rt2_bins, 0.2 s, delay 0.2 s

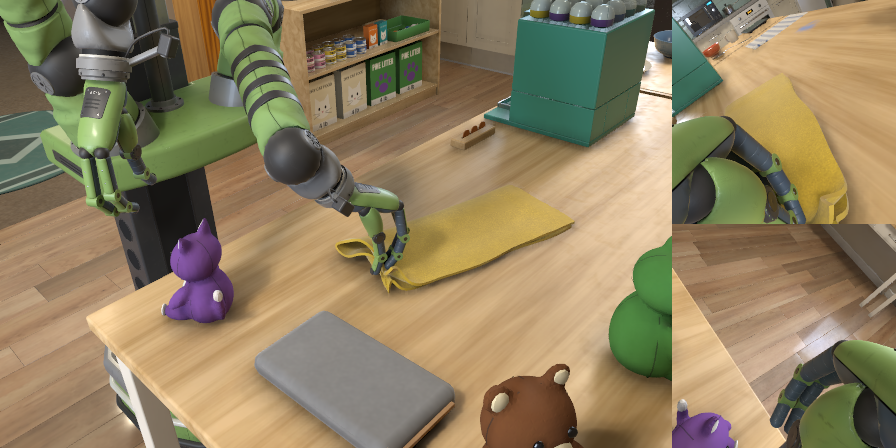R 545 -354 217, -12 23 -97, 43 -87 -26, 43, tips 15 12 146, 23 69 144, 7 70 144. L 729 -68 30, 5 8 -100, -23 -97 -9, 6, tips 15 -26 146, 23 -47 143, 6 -49 143. Camera 1297 -665 613, -64 56 -53, 69 72 -6

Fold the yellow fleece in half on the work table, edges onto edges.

0 128 128 128 128 128 128 162 128 128 128 128 128 128 128 128 128 127 128 147 127 129 128 248 128 129 128 128 127 129 128 128 128
